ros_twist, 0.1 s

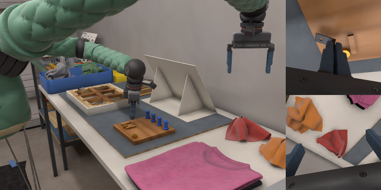R 735 -626 320, 0 0 -100, -63 78 0, 110. L 587 -173 81, -1 15 -99, -63 -77 -11, 3. Base. Camera -107 -1094 530, 61 74 -30, 76 -64 -4

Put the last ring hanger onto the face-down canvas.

right_twist: {linear: {x: -0.004, y: 0.005, z: 0.005}, angular: {x: 0.00, y: 0.00, z: 0.00}}
right_gripper: {position: 0.110}
left_twist: {linear: {x: 0.004, y: 0.254, z: 0.073}, angular: {x: -0.03, y: -0.15, z: -0.97}}
left_gripper: {position: 0.000}
cmd_vel: {linear: {x: 0.000, y: 0.000}, angular: {z: 0.00}}
